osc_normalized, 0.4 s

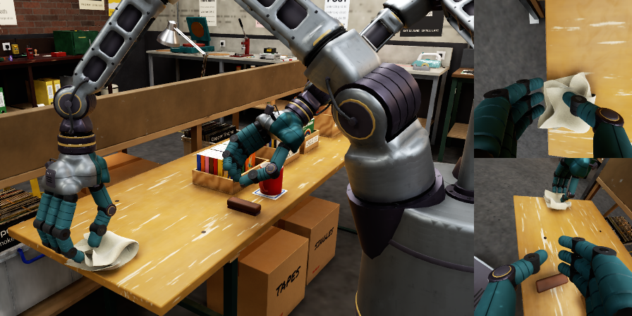R 417 375 146, -21 74 -64, 84 47 26, 25, tips 0 -28 232, 37 25 235, 0 25 234, -37 25 235. L 276 808 47, -8 6 -99, 70 -70 -10, 44, tips 0 38 232, 37 -34 235, 0 -35 235, -37 -34 234. Camera -665 613 580, 92 -19 -33, -20 -98 1

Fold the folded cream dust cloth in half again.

[0.004, -0.002, 0.000, 0.000, 0.000, 0.000, 0.76, 0.000, 0.000, 0.000, 0.000, 0.000, 0.000, 0.000, 0.000, 0.000, 0.000, 0.000, 0.000, 0.021, -0.004, -0.027, -0.214, -0.033, -0.005, 0.70, 0.000, -0.023, 0.000, 0.000, 0.038, 0.000, 0.000, 0.033, 0.000, 0.000, 0.032, 0.000]
